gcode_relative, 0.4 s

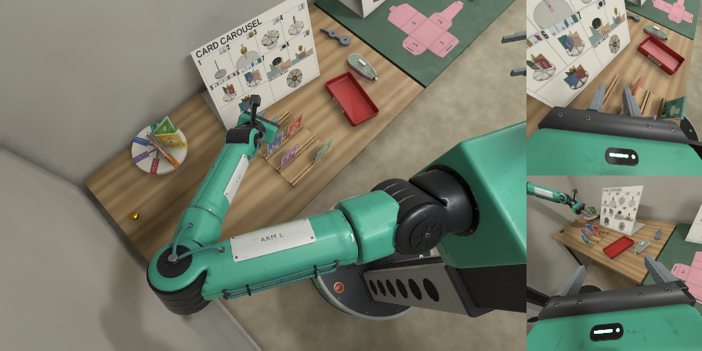R 400 -342 1037, 35 87 -35, 92 -39 -5, 110. L 493 357 922, 56 -54 -63, -70 -72 0, 32. Base. Camera 44 525 1767, 31 -10 -95, -32 -95 0

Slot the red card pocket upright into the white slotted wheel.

T1 G91 G1 X0.3 Y-0.5 Z-0.3
T2 G91 G1 X-6.0 Y-75.5 Z-10.0 A0.1 B0.1 C-15.5 S32.3
